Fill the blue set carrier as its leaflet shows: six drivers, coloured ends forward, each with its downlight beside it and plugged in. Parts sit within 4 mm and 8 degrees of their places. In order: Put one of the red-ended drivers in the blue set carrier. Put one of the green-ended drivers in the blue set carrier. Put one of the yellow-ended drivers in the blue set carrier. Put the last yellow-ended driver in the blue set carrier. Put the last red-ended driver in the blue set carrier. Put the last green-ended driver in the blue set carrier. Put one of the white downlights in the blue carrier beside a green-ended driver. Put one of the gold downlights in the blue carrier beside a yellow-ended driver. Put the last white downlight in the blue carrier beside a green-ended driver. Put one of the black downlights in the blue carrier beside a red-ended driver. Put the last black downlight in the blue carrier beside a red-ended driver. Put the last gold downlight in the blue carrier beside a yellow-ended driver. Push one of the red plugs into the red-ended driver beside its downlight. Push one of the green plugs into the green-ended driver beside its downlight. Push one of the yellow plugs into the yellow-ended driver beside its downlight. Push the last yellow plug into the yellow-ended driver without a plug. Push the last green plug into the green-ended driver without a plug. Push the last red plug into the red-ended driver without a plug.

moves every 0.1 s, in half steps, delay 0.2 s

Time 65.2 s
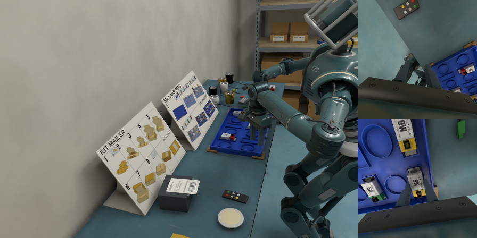C528 R592696607500600500538500593032e645649659 L559662487499600500462500592039e590621420

R500510500
R500506500
R500504500
hold
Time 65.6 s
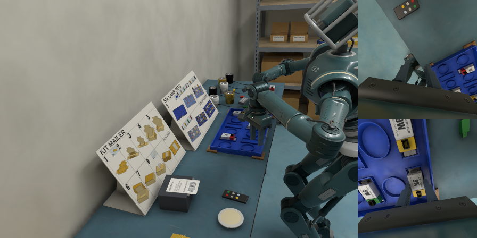C528 R592698608500600500538500592032e645650659 L559662487499600500462500592039e590621420

hold
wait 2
R500500500500500500515
R500500500500500500507
hold
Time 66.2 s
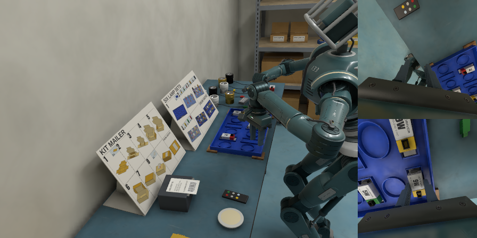C528 R592698608500600500538500592037e645650659 L559662487499600500462500592039e590621420

hold
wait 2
R500486500
R502468501
R503446505500502500500
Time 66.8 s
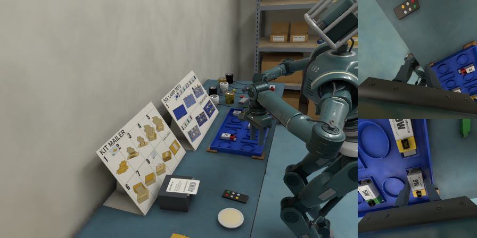C528 R592698608500600500538500592039e645649659 L559662487499600500462500592039e590621420

R505438512500506500504
R514450529500516500500
R525470551500526500500
R533488566500532500500
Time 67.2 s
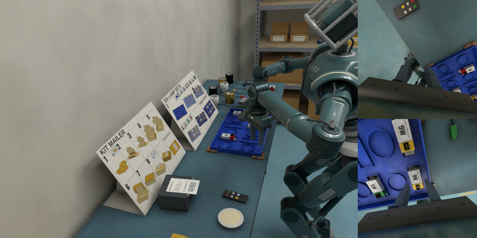C528 R592687609500600500541500591043e646644662 L559662487499600500462500592039e590621420

R536498571500536500500
R537500573500536500500
R539500576500536500504
R538500578501538498500
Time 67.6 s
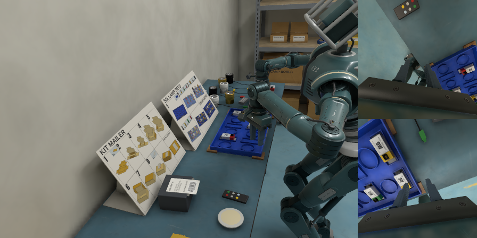C528 R598684621500600500559500581043e657641666 L559662487500600500462500592039e590621420

R538500578501538498500
R537500575500538500500
R537500575500538500500
R539500576500538500500
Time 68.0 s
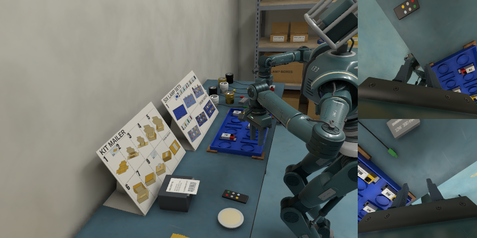C528 R608684639500600500581500559047e678633669 L559662487500600500462500592039e590621420

R537500575502536501504
R539500576500536500500
R537500573500536500500
R537500575500538500500
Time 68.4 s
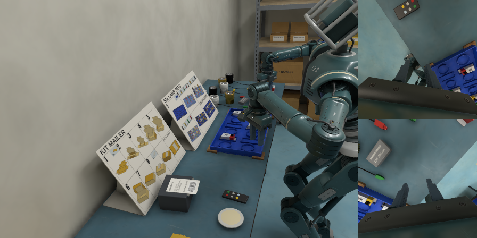C528 R615684655500600500594500535051e691625668 L559662487499600500462500592039e590621420

R537500575500538500500
R538500578500538500500
R537500575502536499500
R537500575501536498504
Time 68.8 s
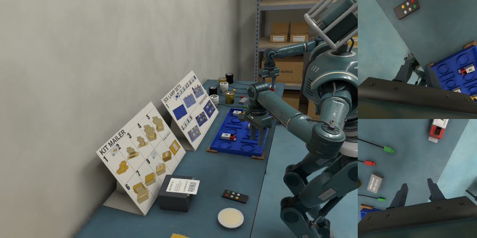C528 R623684671500600500600500508051e698619666 L559662487499600500462500592039e590621420

R537500575500536500500
R538502578500536500500
R535504573502534501500
R530514563502526501500
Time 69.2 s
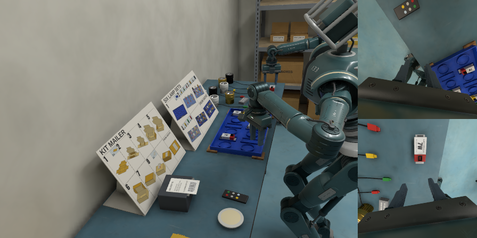C528 R630684685500600500599500484055e701617665 L559662487499600500462500592039e590621420

R525524551500516500500
R517526534500506500503
R511522520
hold
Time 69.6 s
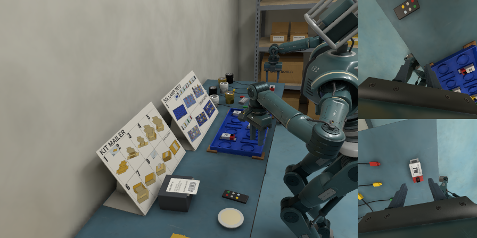C528 R637687699500600500594500465055e702617665 L559662487499600500462500592039e590621420

R499504502
R498500499500500500503
R500500500500500500503
R500500500500500500496
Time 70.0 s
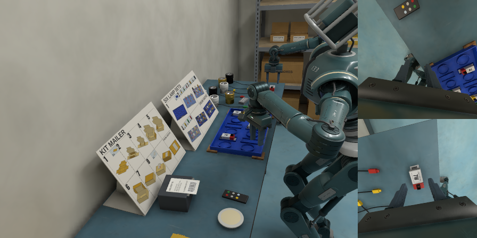C528 R638690701500600500594500465055e701617665 L559662487499600500462500592039e590621420

hold
hold
hold
hold
R500508500
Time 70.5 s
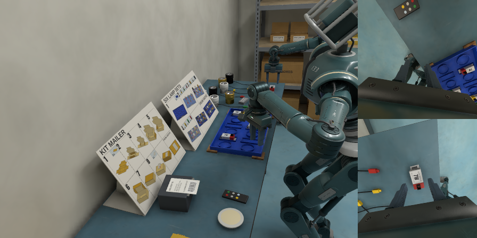C528 R638690701500600500594500465054e701617665 L559662487499600500462500592039e590621420

R498518499500500500495
R499530498
R499538498501500498497
R501536498
R500524500
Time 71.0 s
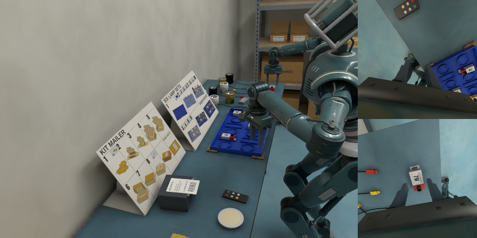C528 R638694701500600500594500465049e700619665 L559662487499600500462500592039e590621420

R500510500
hold
hold
R500500500
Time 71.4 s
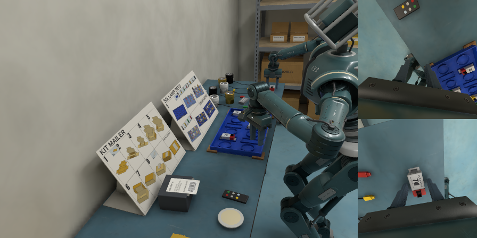C528 R638699701501600500594499465049e699620666 L559662487499600500462500592039e590621420

R500500500502502501495
hold
R500500500500500500495
R500500500500500500495
R500500500500500500495
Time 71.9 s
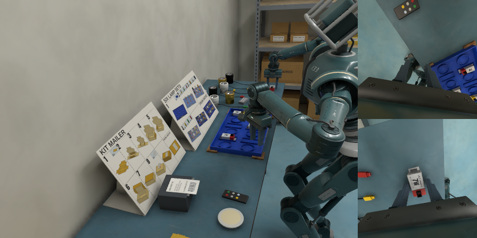C528 R638699701501600501593500464041e699619666 L559662487499600500462500592039e590621420

R500500500500500500495
R500500500500500500495
R500500500500500500495
hold
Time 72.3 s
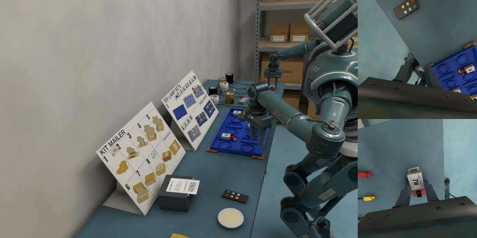C528 R638699701501600501593500464034e699619666 L559662487499600500462500592039e590621420

R500500500500500500495
hold
R500500500500500500504
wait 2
R500484500
R499466498
R496444493
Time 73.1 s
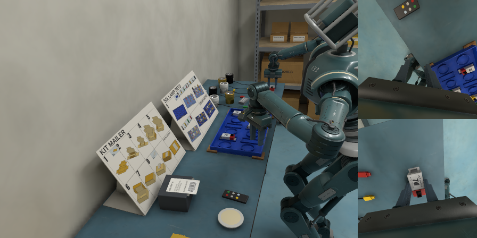C528 R638699701501600501593500464032e699619666 L559662487499600500462500592039e590621420

R492430483500496500500
R482440461498488499500
R470464437498482499500
R460484416500476500500
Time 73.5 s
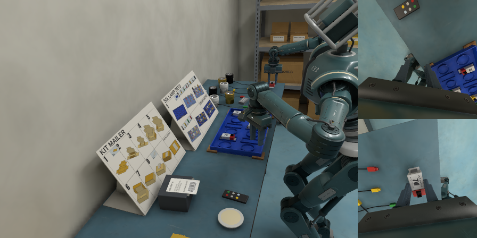C528 R637687698501600501594500466032e702616664 L559662487499600500462500592039e590621420

R455494404500472500500
R454500399498470499500
R452502399498470499500
R452502401499468502500
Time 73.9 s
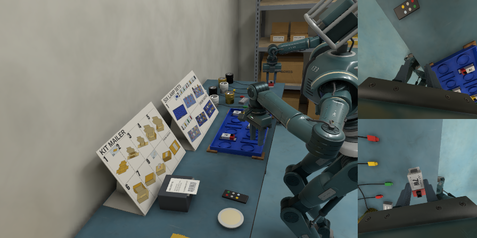C528 R628683680501600501599499484032e700618665 L559662487499600500462500592039e590621420

R452500399499470502500
R454498399498470499500e444538515
R452498399498470499500
R452498401500470500500
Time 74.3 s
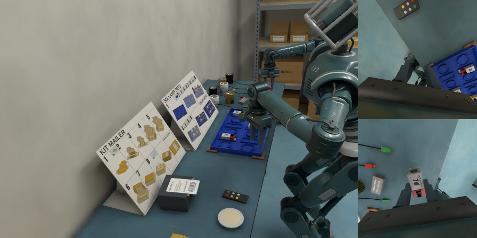C528 R618683658500600501600500506032e691626668 L559662487499600500462500592039e589621420

R455502397500470500500
R453502397500468500500
R450502398498470499500
R450500398498470499500
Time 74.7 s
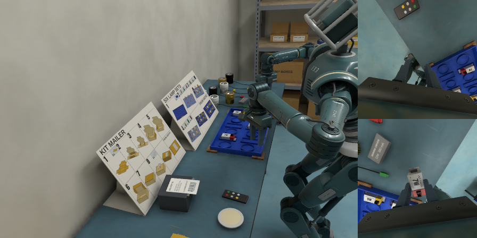C528 R608683637500600501596500529032e673635669 L559662487499600500462500592039e589621420

R453498397499470502500
R455498397499470502500e392524465
R453500397498470499500e391504460
R452500399498470499500e392486456
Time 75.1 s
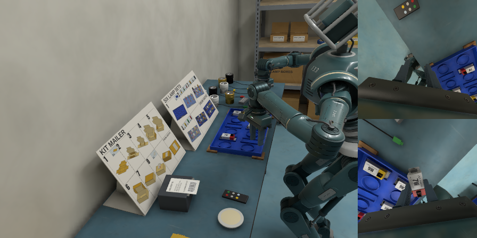C528 R598683615500600501587500549032e649643663 L559662487499600500462500592039e589621420

R453502397500470500500e396482449
R454500399499470502500
R452498401499470502500
R454498399498468499500
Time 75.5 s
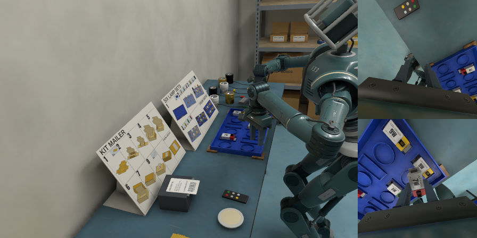C528 R588683594500600501574499567032e627641652 L559662487499600500462500592039e590620420

R454496399498470499500
R455498397499470502500
R454500401499470502500
R456504408499472502500
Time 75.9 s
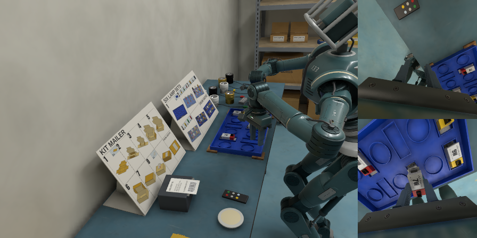C528 R578683572501600500557499582032e610640635 L559662487499600500462500592039e590620420

R460514416499476502500
R469530435498484501500
R480544455
R487542473
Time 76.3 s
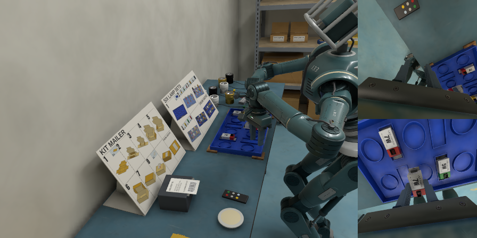C528 R569685553500600501540499592032e602640618 L559662487499600500462500592039e590620420

R494530486500500500500
R497514495
R499506498
hold
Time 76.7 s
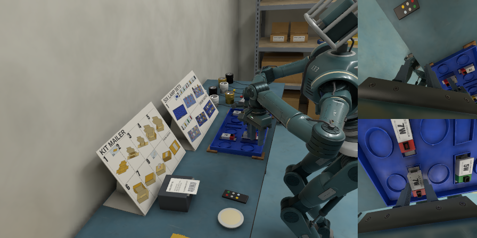C528 R567693548500600500539500592032e601642614 L559662487499600500462500592039e590620420

hold
hold
R500504500
R500508500501500502500
R500514500
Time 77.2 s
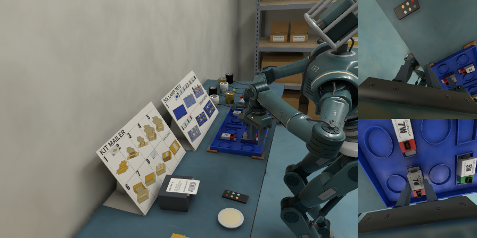C528 R567693548500600500539500592032e601643614 L559662487499600500462500592039e590620420

R501516498
R501518498502500501500
R500516500
R500510500
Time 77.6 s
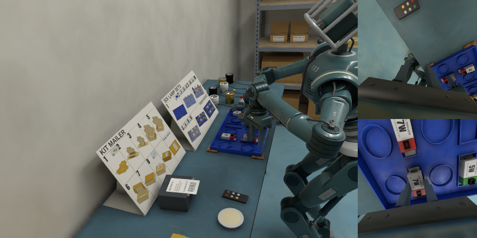C528 R567696547499600501539500592032e601643614 L559662487499600500462500592039e590620420

R500506500
hold
hold
hold
R500504500
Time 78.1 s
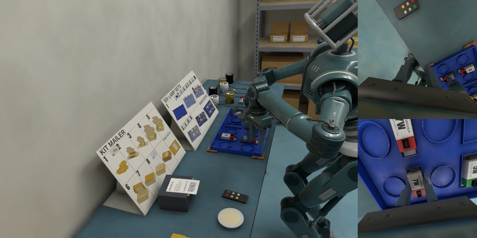C528 R567698547499600501538499592032e601644613 L559662487499600500462500592039e590620420

hold
hold
R500504500500500500514
R500504500500500500507
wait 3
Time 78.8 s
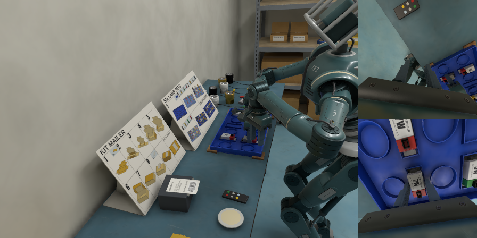C528 R567698547499600501538499592039e602645613 L559662487499600500462500592039e590620420

hold
R500486500
R500470500
R499450502500502500500
R500438508500504500504e494478507
R500436521500512500500
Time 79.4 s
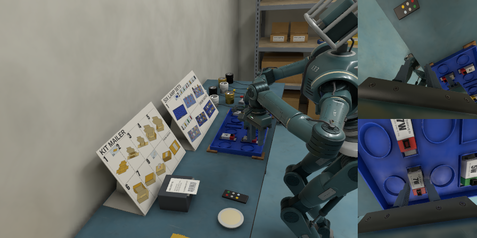C528 R567695547499600501538499592039e601643613 L559662487499600500462500592039e590620420

R500446535500520500500
R500456550500528500500
R502464559500532500500e512466551
R502468559500534500500
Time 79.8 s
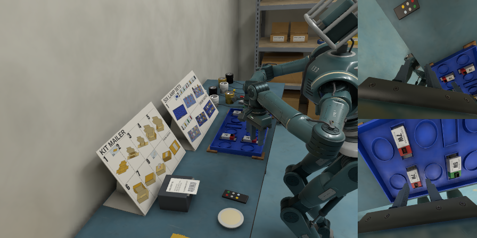C528 R567682553499600501548500588043e601637620 L559662487499600500462500592039e590621420

R500468558499534498503e518472547
R500468558499534498500e518462547
R502466559500534500504
R504466559500536500500
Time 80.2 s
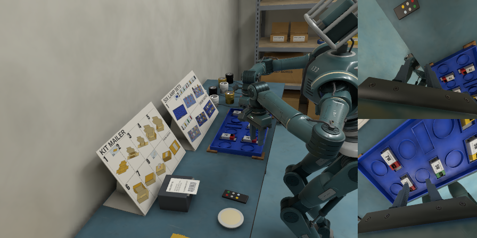C528 R567674565500600501568500573046e605630630 L559662487499600500462500592039e590620420

R501464561500536500500
R501468561500534500500e528472541
R502472557501530498500e526456539
R502478544501524498500
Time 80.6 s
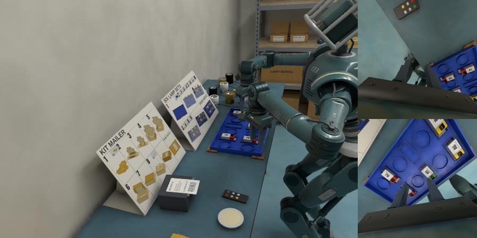C528 R567667578499600501585500553048e610625640 L559662487499600500462500592039e589621420

R500484527498518499506
R501490513
R501498504500502500500
R500500500502500501497
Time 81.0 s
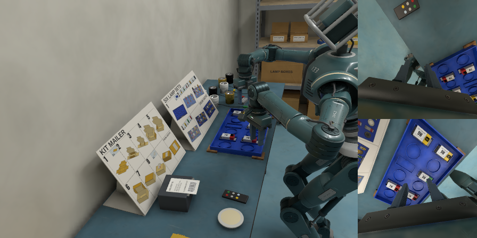C528 R568663586500600500592500538054e614620644 L559662487500600500462500592039e589621420

hold
R500500500500500500500
hold
hold
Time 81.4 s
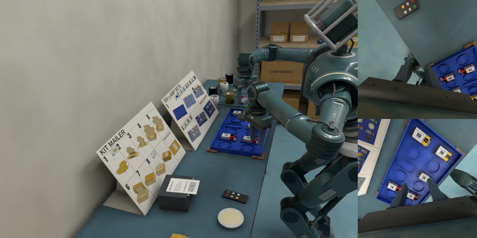C528 R568663586500600500593500538051e614620644 L559662487499600500462500592039e589621420

B500499502
B502494509
B505488519
B508481529
B510475537
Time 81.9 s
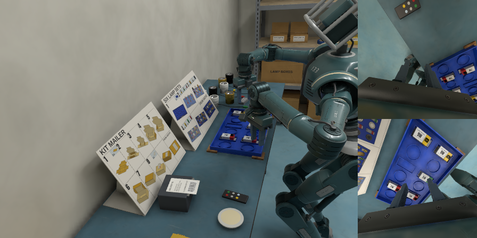C528 R566663586500600500592500540051e611620645 L560662486499600500460500591039e592621421

R500500500 B512471544
B514468549
B515466552
B516465553
